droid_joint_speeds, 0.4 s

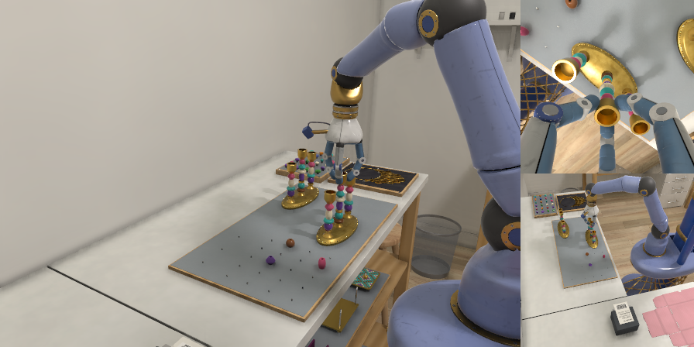R joints 2 21 -36 100 13 64 38, 443 -222 981, 0 0 -100, 18 -98 0, 22, tips 0 -19 147, 16 9 146, -17 10 147. Torso joints 481. Base. Camera 92 715 1330, 50 -80 -33, -85 -53 0

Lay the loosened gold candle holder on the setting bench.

[0.30, -0.06, 0.38, 0.00, -0.16, -0.02, -1.83, 0.95, 0.000, 0.000, 0.000, 0.000, 0.000, 0.000, 0.000, 0.000, 0.000, 0.000, 0.000, 0.000, 0.000]
